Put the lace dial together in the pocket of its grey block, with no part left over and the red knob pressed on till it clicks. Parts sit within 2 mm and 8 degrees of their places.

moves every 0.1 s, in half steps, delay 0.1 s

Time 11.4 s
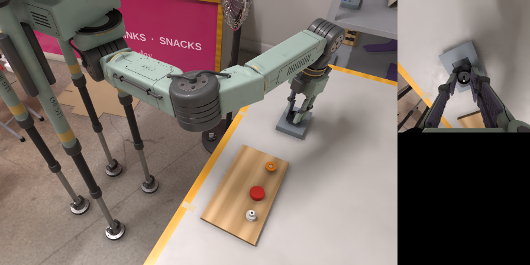C549 R572655406496600500557502418029e500599357

R503514503
R503508501
R506502499
R504502500500500496500
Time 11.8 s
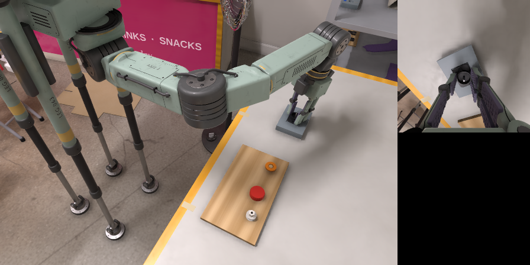C549 R574657407492600499557504418029e503600359

R501502502501500491500
R498504501502500488500
R497504499502500488500
R497504499501500493500
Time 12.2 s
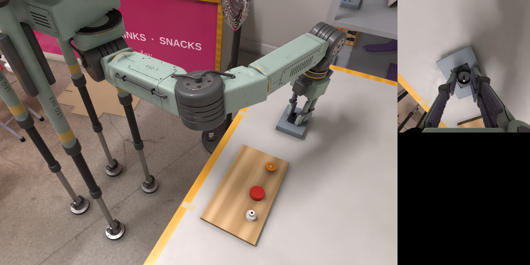C549 R574658407496600499557502418029e501600357

hold
hold
R500502500500498500514
R500502500500500500511
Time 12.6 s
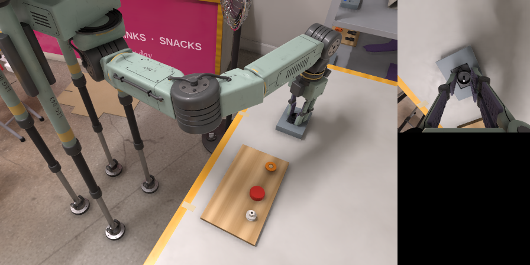C549 R574658407500600500557500418029e499600356

hold
hold
hold
hold
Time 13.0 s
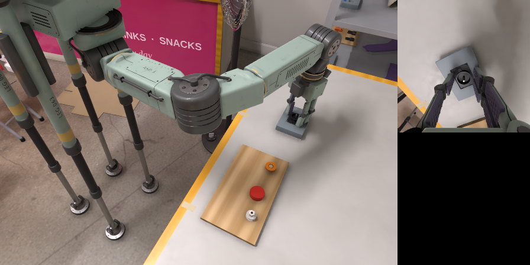C549 R574658407500600500557500418040e499600356

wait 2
R500486500
R497472499499500498496
R488466483500508496500
R479464466501516491500
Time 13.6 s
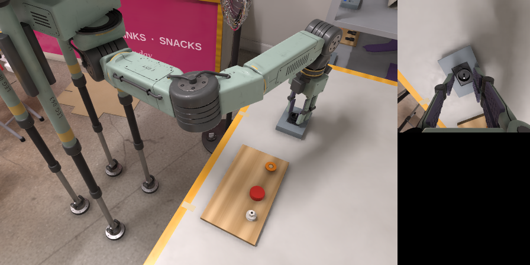C549 R574656407501600500557500418039e499599356

R470474450499524487500
R461484440498530486500
R460490437498532486500
R460492439498532486500
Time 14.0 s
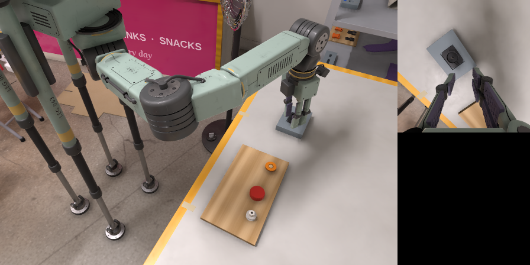C549 R566649395511599498539494408036e487595347

R460494439498532486500
R460496439500530485500
R460498437500530485500e423506468
R460500437498532486500
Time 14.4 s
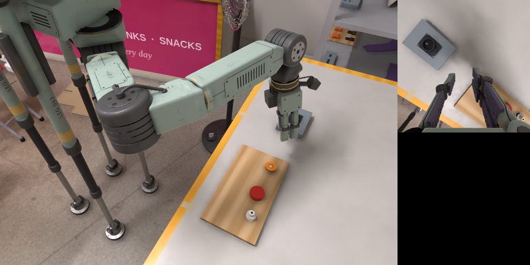C549 R557648382522597493515490402036e470593338

R460502437498532486500
R460504439498530486500
R460504439498530486500
R460506437498532486500
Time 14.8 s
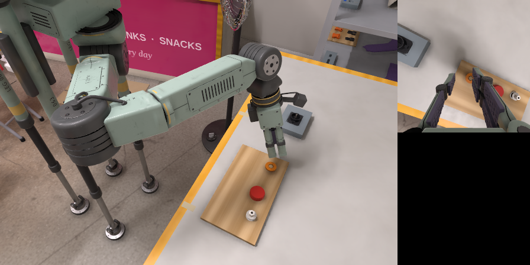C549 R549649368531594486490488401036e453594333

R460506437498532486500
R460506437499532483500
R460506437497530484500
R460508437498530486500
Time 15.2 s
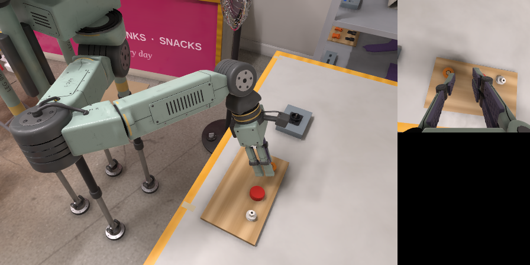C549 R540650354538590477465491407036e436596331

R460508437498532486500
R460506439498532486500
R461506440498530486500
R464506446499526487500
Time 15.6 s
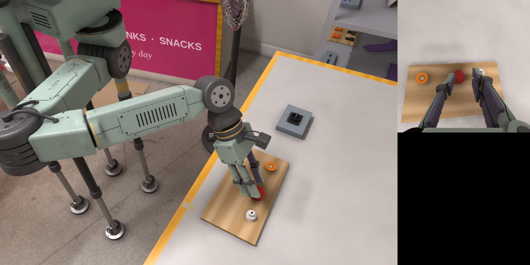C549 R532651342540586468446494416036e422599331

R475504463499518492500
R485502476499512494500
R493502490498506496500
hold
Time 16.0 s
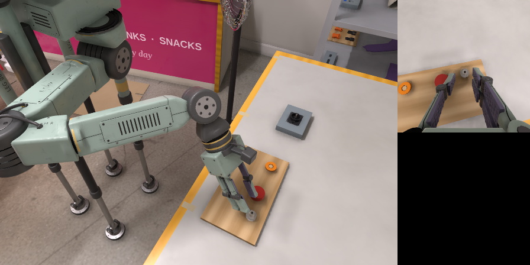C549 R526652333542582461434498425036e414602333

R500500500
R500500500
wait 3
R502502499503500503490
R503502497508500508500
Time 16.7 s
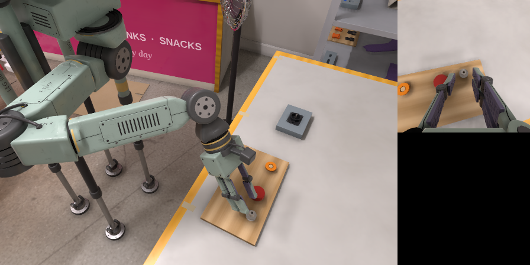C549 R526652333542582460433498426036e413602333

R505504496512500512500
R506506493516500517500
R508506492517500519500
R506504493517500519500
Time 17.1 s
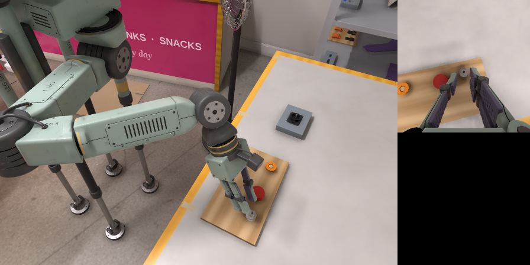C549 R527653332536587466433498425026e418601332

R507504495517500519500
R508504492517500519500
R508506492519500518500
R507506495519500518500
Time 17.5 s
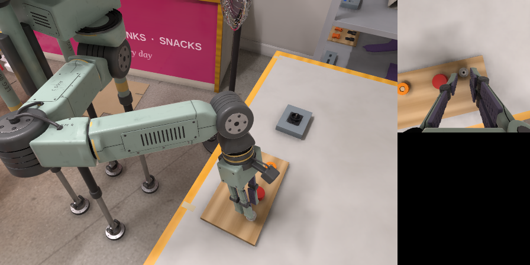C549 R529654330521596480434499425026e426600331

R507506495517498519500
R507506495517498519495
R506508493516500517500
R506510493513500514500
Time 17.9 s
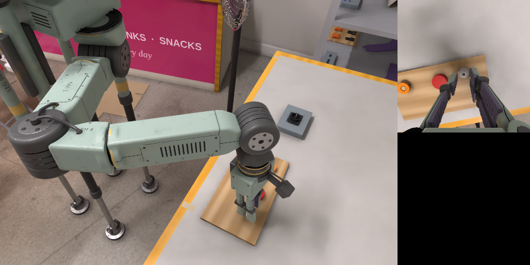C549 R530656329507600493434500424026e435600330

R503516497508500509500
R502518499
R500512500
R500504500
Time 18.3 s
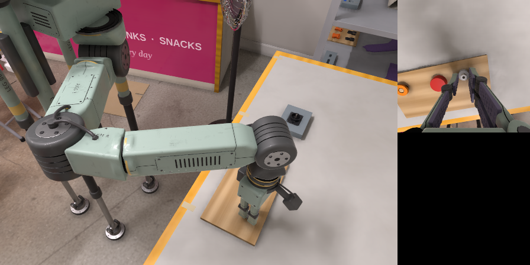C549 R531659328500600501434500425021e441601330

hold
R500500500500500500486
hold
hold
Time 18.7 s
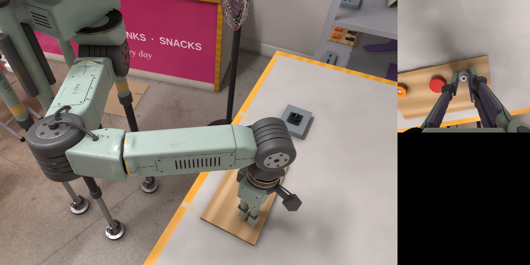C549 R531659328500600500434500425021e441602330

hold
hold
hold
hold
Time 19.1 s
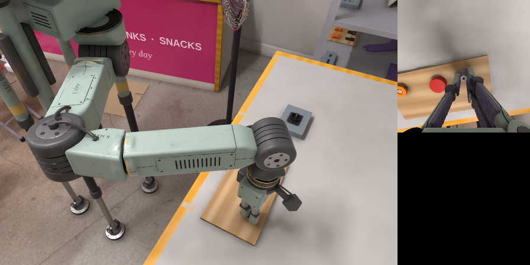C549 R531659328500600500434500425011e441602330

hold
R500486500
R502470504
R511452521500496500500
R523444544500494500500
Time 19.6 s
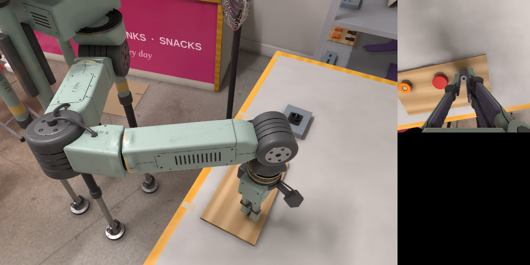C549 R531655329500600500435500424011e441600330

R535460570500494500500
R543484588500494500500
R547498593501494502500e560498509
R548500597501494502500e566504511
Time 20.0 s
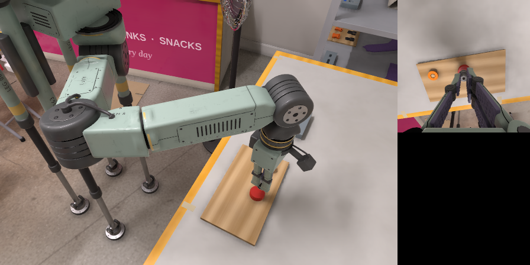C549 R539648345500600500438500421011e448595332

R548500597502494499500e565498515
R547500593501494497500e563494519
R548500595500494500500
R546500596500494500500
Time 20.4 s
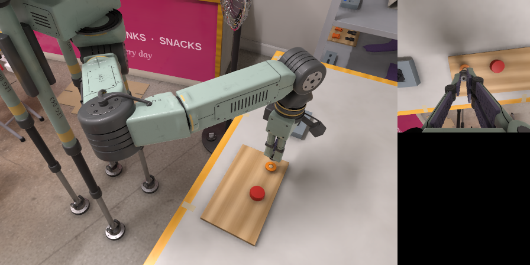C549 R550648366500600500442500419011e463594335

R546500596502494499500
R548500597502494499500
R548500597500494500500
R548500595499494498500
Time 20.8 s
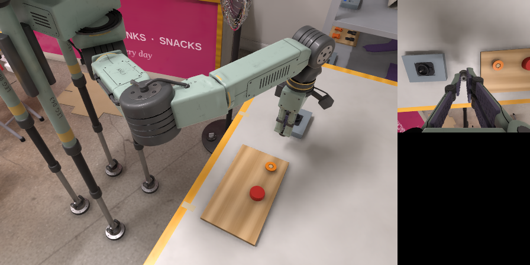C549 R560648387499600500446500416011e479593343

R543500588501494497500
R538502577
R530504559502498499500
R518504538500498500500
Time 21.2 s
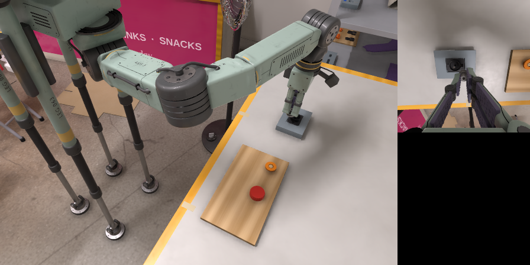C549 R569648406499600501449500414011e494592353

R507502517
hold
hold
hold
hold
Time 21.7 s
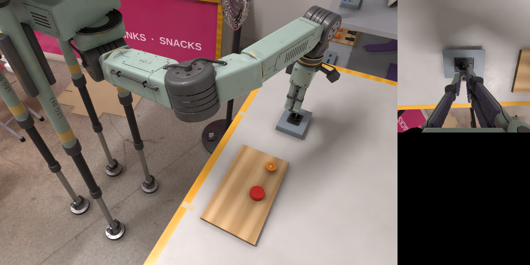C549 R570649409499600500449500414011e498592356

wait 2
R511502495499500498500
R518506490
R516510491
R512514493
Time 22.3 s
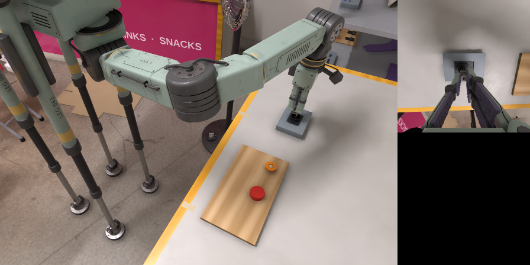C549 R573649408500600500449500414011e498593357

R507514497
R502514499499500498500
R500516500
R500518500
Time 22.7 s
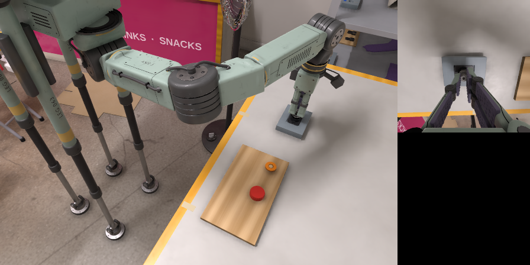C549 R574652407501600500449500414011e499594357

R500518500
R500516500
R500510500
hold
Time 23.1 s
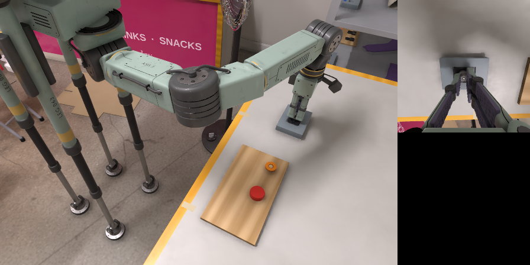C549 R574656407501600500449500414011e499596356

hold
R500502500500500500514
R500502500500500500510
hold
hold
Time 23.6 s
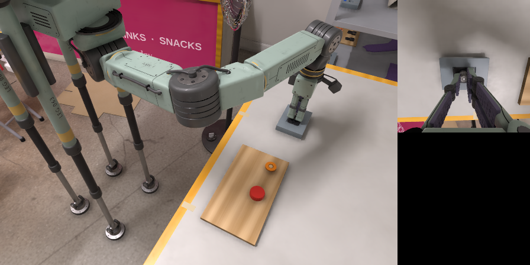C549 R574656407501600500449500414015e499596356

hold
hold
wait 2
R499488498
R495474493499498498527
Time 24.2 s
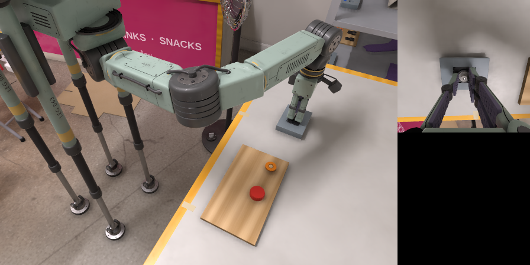C549 R574656407501600500449500414021e499596356

R480468474494494492500e470484476
R462470451488490483500e442480456
R447476433484488479500
R440486428483486477500
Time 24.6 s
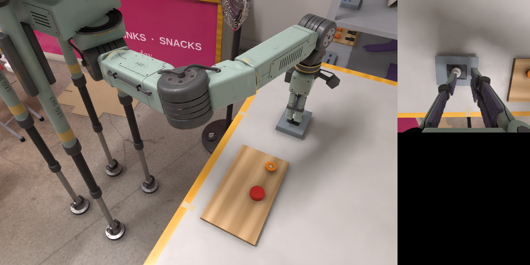C549 R571651403505600497452500412030e492593351

R440496426481484476500
R441504423481484476500
R441510423483484475500
R442514425483484475500
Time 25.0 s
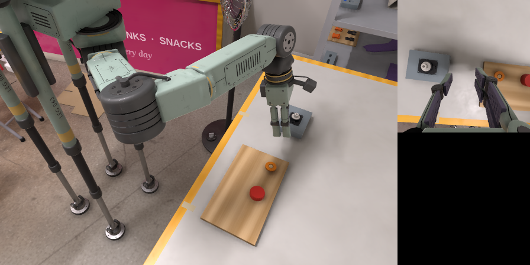C549 R558649388525596485462496408048e469589339

R443514429483486477500
R449512437485488480500
R462510453487492486500
R477508473492494491500
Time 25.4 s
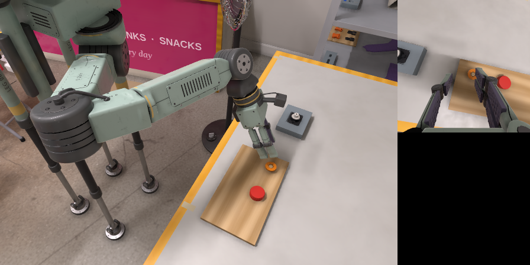C549 R545651370546586477472489405048e443592332

R490504487
hold
hold
hold
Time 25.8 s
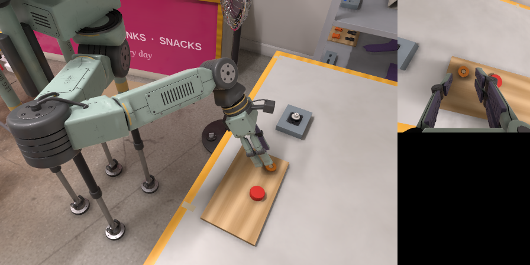C549 R541652366550583475474487404048e436594331

hold
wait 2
R502502499502500504496
R504504498506500508500
R507506497509500516500
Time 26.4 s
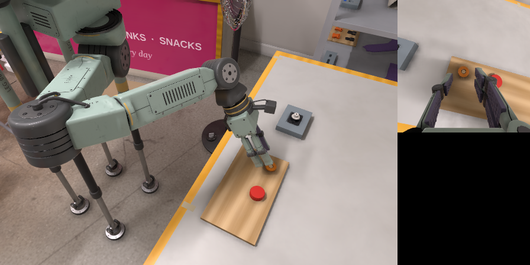C549 R542653366548584476474487404044e437593331

R510508493511500521500
R510510493513500525500
R510510493513502525500
R511508495512502523500
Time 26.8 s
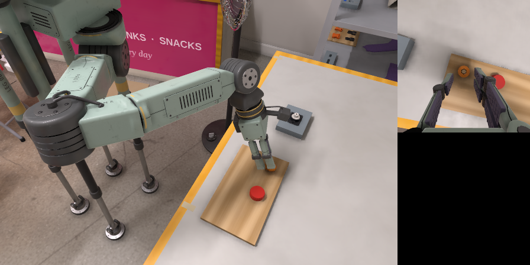C549 R544654365536592482476491403044e443593332

R511508495511500526500
R511508495511500526500
R511508495513500525500
R509510496512500523500
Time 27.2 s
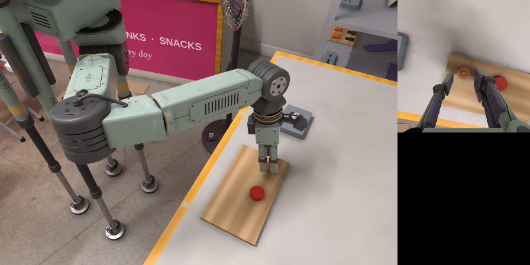C549 R546656364515599492476496403044e452593333

R509510496511500521495
R507514497509500516500
R506518498504500509500
R502514499
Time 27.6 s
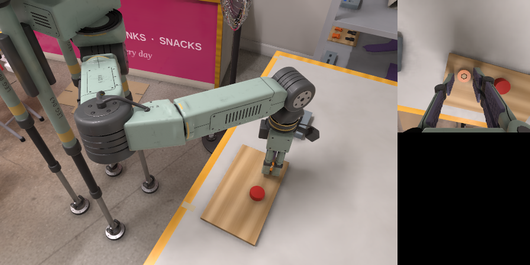C549 R548659363501600500477500403039e461595334

hold
R499500498500502500500
R499498498500502500484
R500500500500500500500
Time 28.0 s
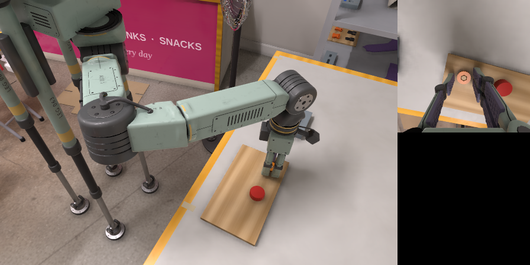C549 R548660363500600500476500403039e462596335

hold
hold
hold
hold
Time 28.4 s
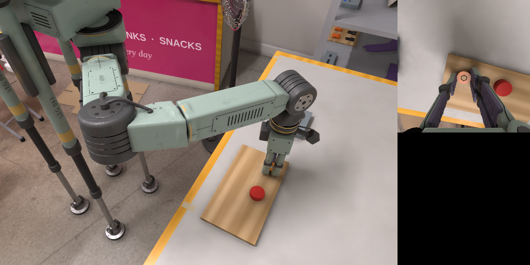C549 R548660363500600500476500403028e462596335

R500500500500500500492
hold
hold
hold
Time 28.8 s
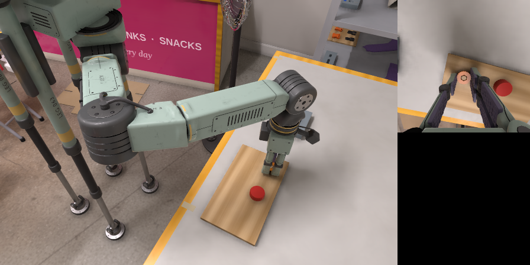C549 R548660363500600500476500403028e462596335

hold
R500488500
R502474504
R509458520500504496500
R518450542502508488500
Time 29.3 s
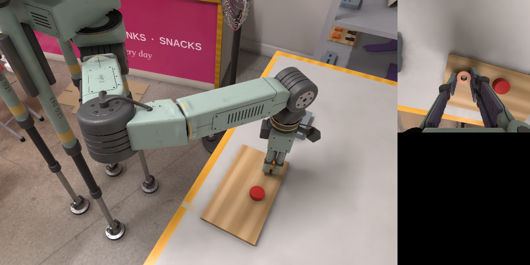C549 R548658363501600500476500403028e462595335

R529466566502508484500
R538486582502510484500
R541498591502510484500
R540498594503510481500e542498517
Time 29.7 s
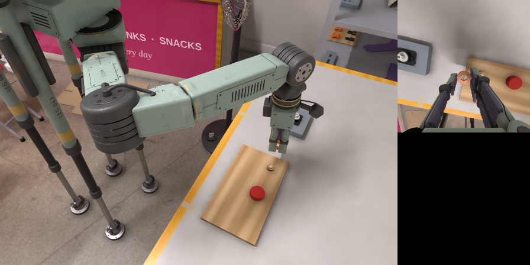C549 R554650376511599500470504405028e466591337

R540498592503512481500e545502518
R538500588503512481500
R536502583502510484500
R532502573501508487500
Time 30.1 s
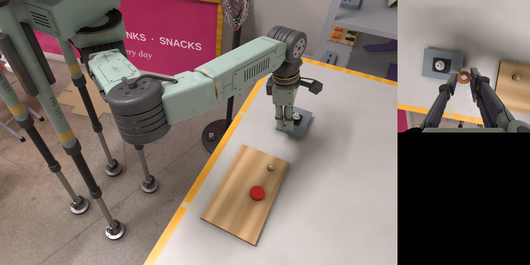C549 R563650396524597500463509408028e476590342

R521502554502504490500
R513504536501502493500
R506502515
hold
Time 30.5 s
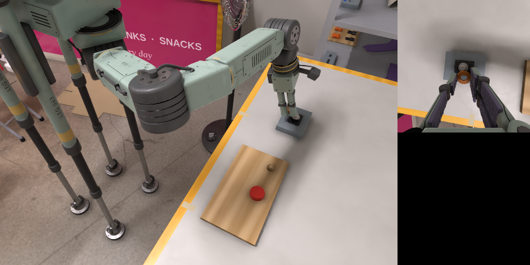C549 R568651408531595500460513409028e484589346

hold
hold
hold
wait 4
R507502497500502500500
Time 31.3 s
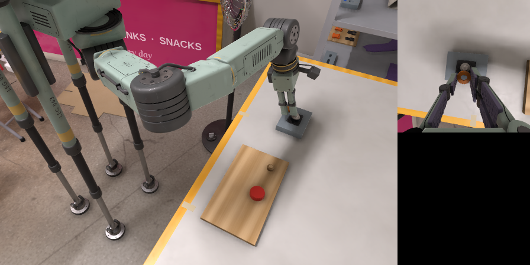C549 R568651409531595500460513409028e484589346

R513504494
R516506491501502502500
R518506490
R513508494500502500500
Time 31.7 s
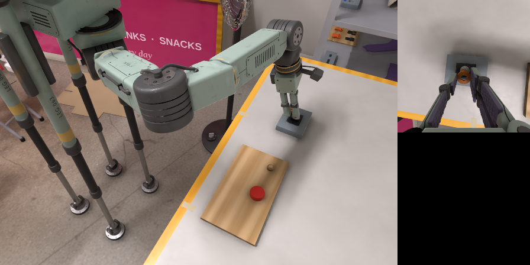C549 R570652408531595500459513410028e485590347

R506510498
R502510499
R502508499
R502506499
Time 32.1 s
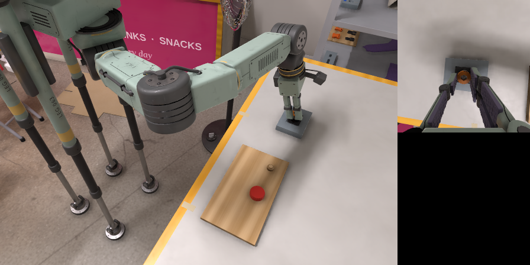C549 R572653407531595499458513410028e486591347

R502502499
R504500500501500502500
R504500500501500506500
R504500500500500515500
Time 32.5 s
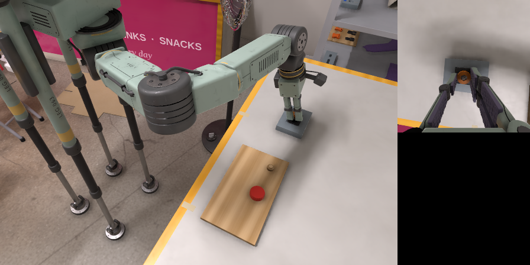C549 R573654407530595500458513410028e487591348

R506500499500500526500
R506502499501500532500
R504504500500500530500
R501504502500500524500
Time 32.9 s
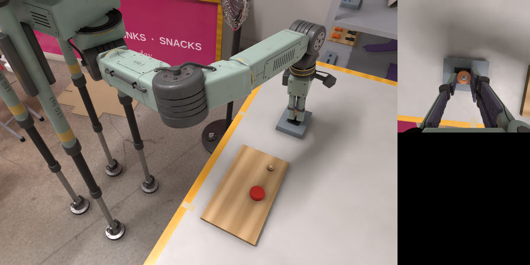C549 R574654407513599500456506410028e493592353

R501504502500500515500
R500504500499500509500
hold
hold
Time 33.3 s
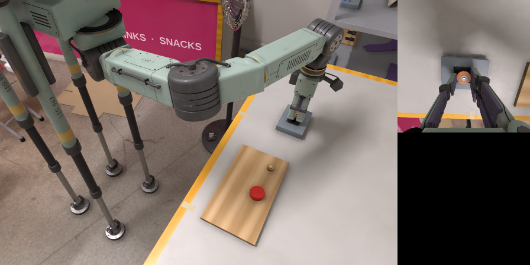C549 R574655407500600500456500410028e499593357

hold
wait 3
R501500497
hold
hold
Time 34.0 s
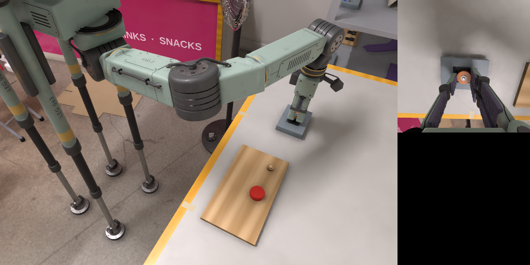C549 R574655407500600500456500410028e499593357

hold
R500504500
R498508501500500500514
R498506501500500500511
hold
